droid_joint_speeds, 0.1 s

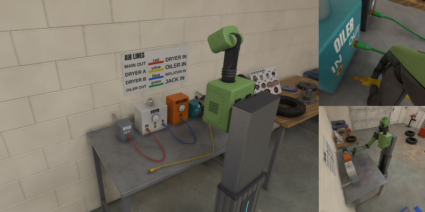R joints 17 25 76 -82 103, 535 -422 34, 35 19 -92, -18 -95 -26, 1, tips 13 35 105, 19 57 107, 7 45 63, -10 44 56. Torso joints 832. Base. Camera -546 888 986, 70 -56 -45, -63 -78 0

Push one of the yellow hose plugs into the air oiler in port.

[0.00, 0.00, 0.00, 0.00, 0.00, 1.00, -0.004, -0.019, 0.009, -0.009, 0.007, 0.009, 0.000, 0.000, 0.000, 0.000, 0.000, 0.000, 0.000, 0.000, 0.000, 0.00]
